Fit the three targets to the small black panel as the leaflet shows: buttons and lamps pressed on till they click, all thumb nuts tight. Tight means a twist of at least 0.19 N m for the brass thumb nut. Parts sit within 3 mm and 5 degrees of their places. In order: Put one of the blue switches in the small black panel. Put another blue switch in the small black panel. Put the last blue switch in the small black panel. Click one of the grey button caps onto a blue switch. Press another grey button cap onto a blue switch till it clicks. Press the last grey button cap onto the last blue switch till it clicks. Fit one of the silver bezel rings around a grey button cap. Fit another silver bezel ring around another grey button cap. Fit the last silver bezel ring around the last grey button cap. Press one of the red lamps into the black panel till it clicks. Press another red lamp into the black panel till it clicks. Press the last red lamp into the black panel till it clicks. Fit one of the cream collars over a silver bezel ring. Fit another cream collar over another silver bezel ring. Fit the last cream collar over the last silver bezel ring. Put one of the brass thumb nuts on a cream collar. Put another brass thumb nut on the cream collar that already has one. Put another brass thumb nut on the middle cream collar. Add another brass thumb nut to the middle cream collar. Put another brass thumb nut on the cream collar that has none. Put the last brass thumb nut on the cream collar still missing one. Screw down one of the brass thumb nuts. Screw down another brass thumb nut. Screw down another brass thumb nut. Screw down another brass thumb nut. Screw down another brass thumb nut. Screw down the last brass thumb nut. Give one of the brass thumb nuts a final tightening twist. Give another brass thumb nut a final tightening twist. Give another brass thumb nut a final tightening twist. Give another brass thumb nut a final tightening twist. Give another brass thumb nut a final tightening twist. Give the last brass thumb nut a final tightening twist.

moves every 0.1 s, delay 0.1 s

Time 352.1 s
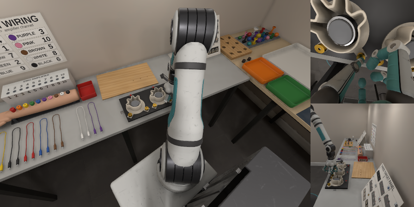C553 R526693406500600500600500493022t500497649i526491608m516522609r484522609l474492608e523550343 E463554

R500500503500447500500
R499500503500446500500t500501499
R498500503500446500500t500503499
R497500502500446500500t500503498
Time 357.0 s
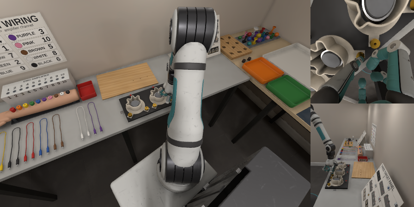C553 R525689405500600500529500404026t500491651i526491608m516522609r484522609l474492608e522548340 E463554

R506495502500454501500t500508496
R505497502500451501500t500507496
R504498501500450500500
R503498501500449500500
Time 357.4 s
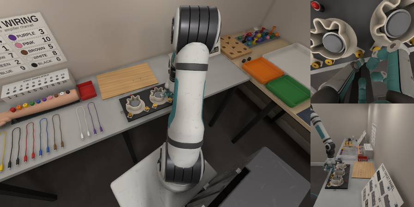C553 R527687406500600500583500445020t500499647i526491608m516522609r484522609l474492608e523548340 E463554

R503499501500449500500
R503499500500449500500
R503499500500449500500
R503499501500450500500
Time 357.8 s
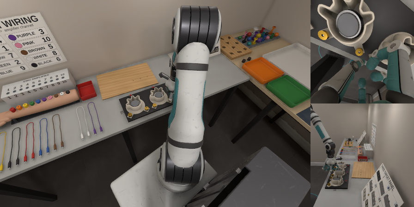C553 R528687407500600500598500518020t500500647i526491608m516522609r484522609l474492608e523548340 E463554

R504499501500450500500
R504499500500449501500
R503499500500449501500
R503500501501449500500
